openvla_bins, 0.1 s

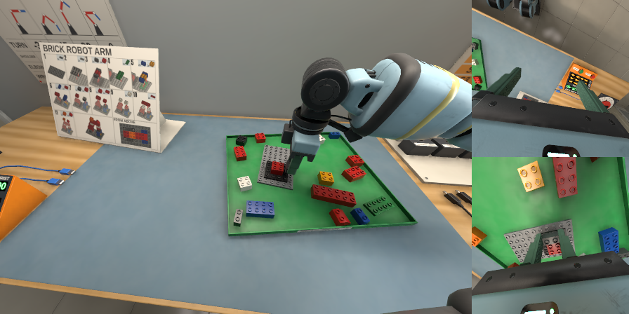R 151 20 421, 0 70 71, -26 69 -68, 30. L -364 -10 71, 0 70 71, -100 7 -6, 110. Base. Head -5 45. Camera 363, 0 -70 -71

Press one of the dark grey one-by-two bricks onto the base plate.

128 128 128 128 128 128 3 128 128 128 128 128 128 255 128 128 128 128 128
